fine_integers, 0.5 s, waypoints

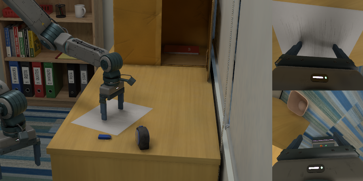R 692 69 39, 0 0 -100, 0 -100 0, 110. L 494 548 16, 1 0 -100, 37 -93 1, 110. Camera 1751 -306 720, -73 57 -37, 61 79 0
69167,6899,3946,31397,-5,-45,11000,49404,54847,1641,30796,5967,73,11000

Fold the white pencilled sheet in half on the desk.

69121,6866,3977,31397,-4,-44,11000,49404,54853,1343,30797,5964,69,11000
